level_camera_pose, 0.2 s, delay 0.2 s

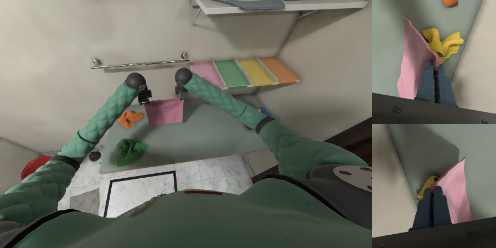R -22 560 602, -5 94 33, 14 34 -93, 3. L -243 563 568, -5 94 34, -15 -34 93, 4. Base. Head -9 54. Camera 1603, 0 82 57, 100 0 0
R495640400495594533514534407003 L439641392495594534485466593004 B500500500 E500500

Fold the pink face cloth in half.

R495640400495594533514534407001 L440641392495594534485466593003 E500499
